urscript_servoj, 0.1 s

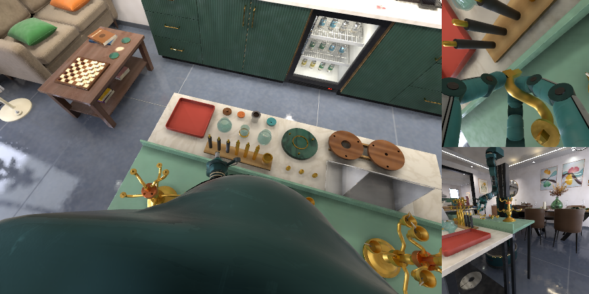R joints -26 -19 94 100 9 85, 410 132 894, 53 20 -83, -80 -20 -56, 7, tips 0 -21 152, 7 4 152, -6 3 152. Torso joints 844. Base. Camera 91 18 1719, 44 13 -89, 28 -96 0
servoj([-0.4477, -0.3293, 1.6483, 1.7487, 0.1516, 1.4921])
rq_move(242)
set_thumb([0.000, -0.021, 0.152])
set_index([0.007, 0.004, 0.152])
set_middle([-0.006, 0.003, 0.152])
set_torso([0.844])
set_base([0.000, 0.000, 0.0000])

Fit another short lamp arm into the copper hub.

servoj([-0.5612, -0.3512, 1.6974, 1.8490, 0.2420, 1.4128])
rq_move(255)
set_thumb([0.000, -0.020, 0.151])
set_index([0.004, 0.002, 0.150])
set_middle([-0.002, 0.001, 0.150])
set_base([0.000, 0.000, 0.0002])
